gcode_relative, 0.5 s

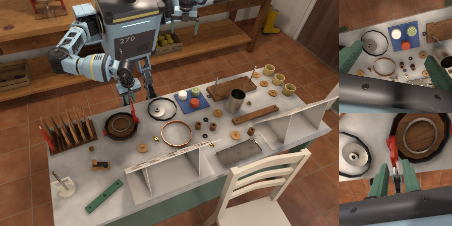R 499 -184 198, 0 0 -100, 2 -100 0, 24. L 362 186 429, 0 0 -100, 49 87 0, 110. Base. Camera 1301 -382 1094, -56 30 -78, 44 90 3

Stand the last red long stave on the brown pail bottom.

T1 G91 G1 X-0.2 Y-0.1 Z35.1
